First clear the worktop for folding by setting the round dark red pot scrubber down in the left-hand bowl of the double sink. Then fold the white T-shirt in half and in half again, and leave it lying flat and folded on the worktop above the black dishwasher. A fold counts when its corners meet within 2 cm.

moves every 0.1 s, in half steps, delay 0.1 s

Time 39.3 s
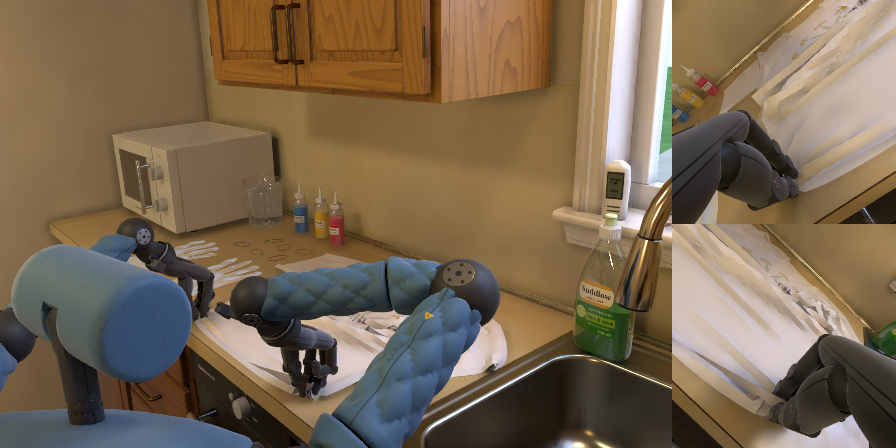C517 R482643487500600500569500572000t516536624i524551625m506550625r487540567e538586443 L420643565501600501421501439000t517463625i524448625m506449625r487452622e356618492

Rt503522491i499488495m500490494r500500498 Lt504471488i499517493m500509495
R497502497t505533485i498482492m500484491r500500497 Lt505462481i498523489m500512493
Rt505537482i498480491m500483490
Rr500500497
Rr500500497
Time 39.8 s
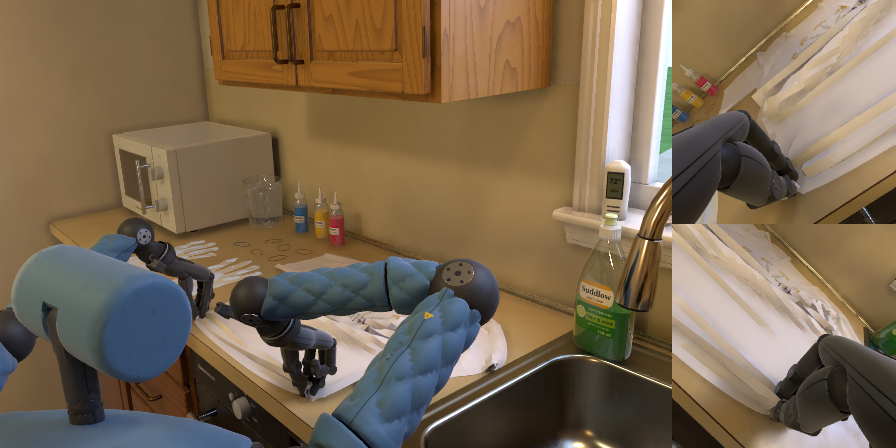C517 R482643487500600500569500572000t516538624i524549624m506548625r487540564e538586443 L420643565500600501421501439000t515461624i524451625m506449626r487453621e356618492

hold
R500500497r500500497
hold
Rr500501497
hold
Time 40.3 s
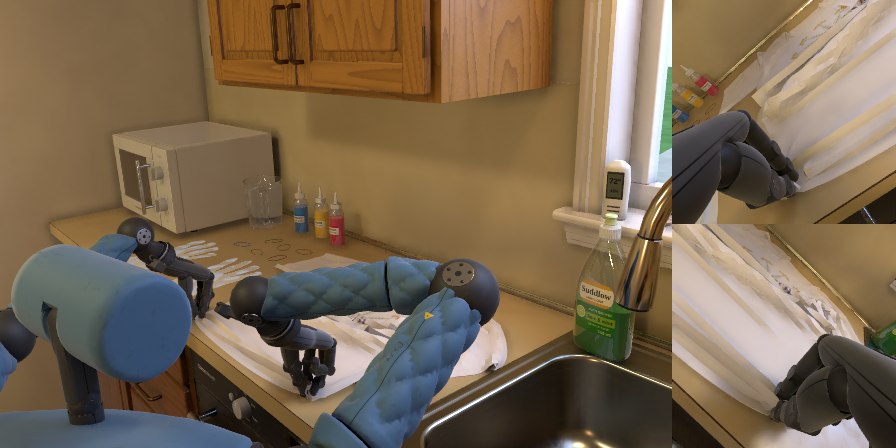C517 R482643487500600500569500572000t516538624i524548624m506548625r487540559e538586443 L420643565500600501421501439000t514460624i524452624m506449626r487453621e356618492

Rr500501498
Rr500501498
Rr500501499
Rr500501499
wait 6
R502486493503498500500 L500492494500502497500
R505472490504496502500 L503476492503502495500
